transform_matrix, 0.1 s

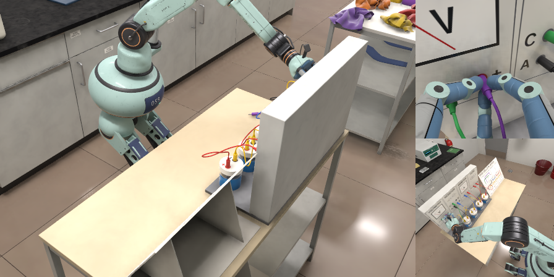R 741 11 216, 87 -42 -25, -48 -67 -57, 7, tips 0 -11 145, 11 6 146, -10 6 146. Base. Camera 994 -1332 984, -36 70 -61, 88 48 2
matrix: -0.070 -0.485 0.872 0.741 -0.616 -0.666 -0.420 0.011 0.785 -0.567 -0.252 0.216; gripper: 0.007; thumb: 0.000 -0.011 0.145; index: 0.011 0.006 0.146; middle: -0.010 0.006 0.146
base: 0.000 0.000 0.000

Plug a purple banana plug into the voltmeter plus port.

matrix: -0.070 -0.487 0.871 0.740 -0.616 -0.665 -0.422 0.010 0.784 -0.566 -0.254 0.216; gripper: 0.000; thumb: 0.000 -0.014 0.145; index: 0.012 0.007 0.145; middle: -0.011 0.006 0.145
